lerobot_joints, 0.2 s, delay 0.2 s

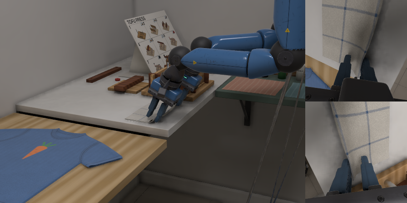R joints -42 6 83 -17 -71 135, 469 44 23, 42 0 -91, 91 0 42, 22. L joints 1 -9 99 1 -66 -91, 471 219 21, 42 0 -91, -91 0 -42, 22. Torso joints 789. Base. Camera -119 1388 506, 43 -85 -32, -89 -45 -1
{"right_j1.pos": -41.5, "right_j2.pos": 6.2, "right_j3.pos": 83.1, "right_j4.pos": -17.5, "right_j5.pos": -70.9, "right_j6.pos": 134.9, "right_grip.pos": 24, "left_j1.pos": 0.8, "left_j2.pos": -9.1, "left_j3.pos": 99.4, "left_j4.pos": 0.5, "left_j5.pos": -65.6, "left_j6.pos": -91.0, "left_grip.pos": 24, "t1.pos": 789.0, "forward.pos": 0.0, "left.pos": 0.0, "turn_left.pos": 0.0}

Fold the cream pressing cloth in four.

{"right_j1.pos": -41.4, "right_j2.pos": 5.4, "right_j3.pos": 88.7, "right_j4.pos": -17.0, "right_j5.pos": -75.4, "right_j6.pos": 133.3, "right_grip.pos": 24, "left_j1.pos": 0.6, "left_j2.pos": -9.3, "left_j3.pos": 103.2, "left_j4.pos": 0.2, "left_j5.pos": -69.1, "left_j6.pos": -90.2, "left_grip.pos": 64, "t1.pos": 789.0, "forward.pos": 0.0, "left.pos": -0.1, "turn_left.pos": 0.0}
